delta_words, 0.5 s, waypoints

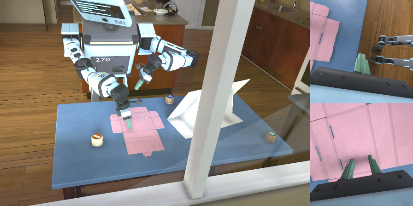R -71 863 1146, 25 97 6, 25 -1 -97, 40. L -51 806 1455, -49 87 -13, -25 0 97, 0. Base. Camera 882, 4 53 85, 100 -8 0

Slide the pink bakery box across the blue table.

R left 1 down 6 away 1 L right 0 tipaway 0 B500500500
